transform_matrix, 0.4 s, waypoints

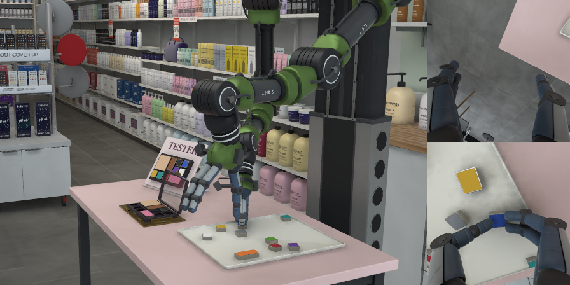R 356 -46 874, 0 0 -100, -72 -69 0, 17, tips 0 -17 128, 12 17 130, -12 17 130. L 736 220 1065, 30 0 -95, -95 0 -30, 126, tips 0 75 145, 12 -74 147, -12 -74 147. Base. Camera 1583 1071 1439, -69 -70 -19, -71 70 1
right matrix: 0.690 -0.724 -0.002 0.356 -0.724 -0.690 -0.002 -0.046 0.000 0.002 -1.000 0.874; gripper: 0.017; thumb: 0.000 -0.017 0.128; index: 0.012 0.017 0.130; middle: -0.012 0.017 0.130
left matrix: 0.000 -0.954 0.299 0.736 -1.000 0.000 0.002 0.220 -0.002 -0.299 -0.954 1.065; gripper: 0.126; thumb: 0.000 0.075 0.145; index: 0.012 -0.074 0.147; middle: -0.012 -0.074 0.147
base: 0.000 0.000 0.000

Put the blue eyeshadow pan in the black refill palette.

right matrix: 0.690 -0.724 -0.002 0.357 -0.724 -0.690 -0.002 -0.048 0.000 0.003 -1.000 0.882; gripper: 0.002; thumb: 0.000 -0.012 0.126; index: 0.012 0.012 0.129; middle: -0.012 0.013 0.129
left matrix: 0.000 -0.954 0.299 0.736 -1.000 0.001 0.002 0.220 -0.002 -0.299 -0.954 1.065
